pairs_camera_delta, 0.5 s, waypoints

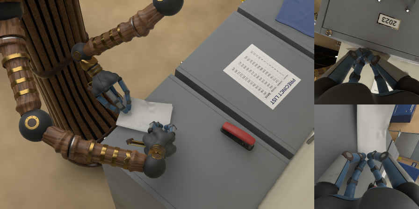R 23 104 1459, 12 -35 93, 79 -53 -30, 12, tips 0 -15 179, 15 0 179, 0 16 179, -15 0 179. L -137 17 1493, 58 79 17, -2 -19 98, 0, tips 0 6 182, 12 0 183, -2 -11 182, -15 -1 181. Camera 1362, 4 -46 -89

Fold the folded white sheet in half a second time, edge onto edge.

R: position x=-1 y=+3 z=+7 rotation rx=-0.2 ry=-0.4 rz=+0.1 grip=+9 thumb thumb_x=+0 thumb_y=-10 thumb_z=+5 index index_x=+1 index_y=+0 index_z=+1 middle middle_x=+0 middle_y=+0 middle_z=+1 ring ring_x=-15 ring_y=-7 ring_z=+6 | L: position x=+23 y=-11 z=-30 rotation rx=+4.9 ry=-21.7 rz=+11.3 thumb thumb_x=+0 thumb_y=-28 thumb_z=-17 index index_x=-37 index_y=+0 index_z=-27 middle middle_x=+1 middle_y=+36 middle_z=-25 ring ring_x=+35 ring_y=+1 ring_z=-24
